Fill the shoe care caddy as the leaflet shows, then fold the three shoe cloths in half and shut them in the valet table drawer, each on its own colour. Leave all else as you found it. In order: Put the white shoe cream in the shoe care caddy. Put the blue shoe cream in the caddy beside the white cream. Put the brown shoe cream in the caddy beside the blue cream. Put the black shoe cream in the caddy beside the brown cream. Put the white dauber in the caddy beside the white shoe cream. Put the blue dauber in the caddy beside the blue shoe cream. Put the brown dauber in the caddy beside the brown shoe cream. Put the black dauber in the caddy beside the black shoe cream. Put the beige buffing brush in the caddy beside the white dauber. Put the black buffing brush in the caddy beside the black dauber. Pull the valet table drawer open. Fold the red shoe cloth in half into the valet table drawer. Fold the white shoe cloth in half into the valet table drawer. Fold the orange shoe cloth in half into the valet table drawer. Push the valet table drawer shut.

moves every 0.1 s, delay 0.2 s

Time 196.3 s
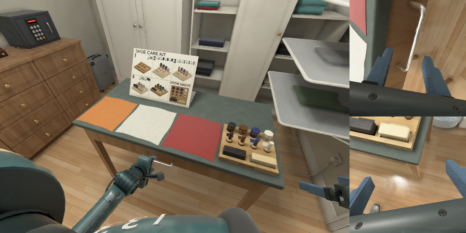C542 R601602301493579561599500512110e629540198 L474651344525566571478575438046e421608241 E520542

hold
L500499500500500500497
hold
hold
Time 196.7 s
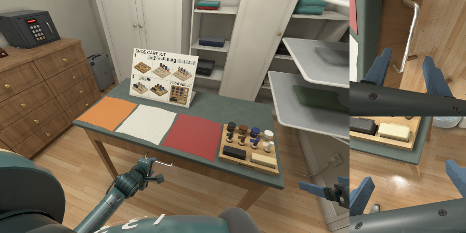C542 R601602301493579561599500512110e629540198 L474654344525566571478575438049e422608240 E520542

hold
hold
hold
L500500501
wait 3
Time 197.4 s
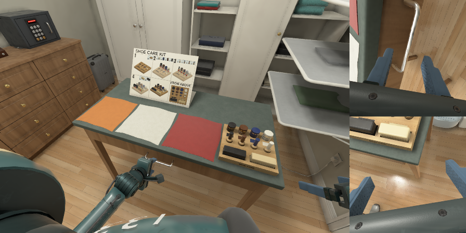C542 R601602301493579561599500512110e629540198 L474653344525566571478575438044e422608241 E520542

L501505505500500500497
L503511510500500500494
L505513514
L505514515500500500496
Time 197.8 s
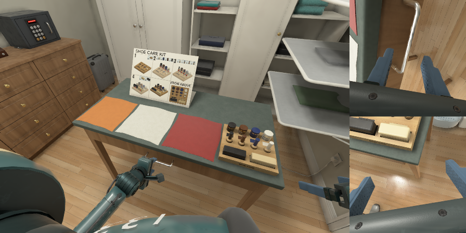C542 R601602301493579561599500512110e629540199 L474655345525566571478575438039e422609242 E520542

L505515516
L506515516500501500500
L505512513
L503509509
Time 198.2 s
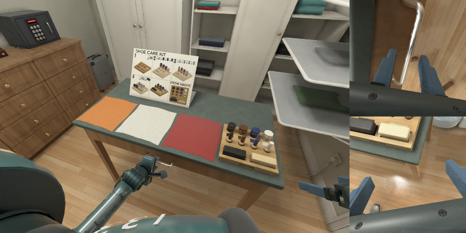C542 R601602301493579561599500512110e629540198 L476662352525566571478575438034e425611248 E520542

L502505505
L501502502500500500503
hold
L500500500499500500495
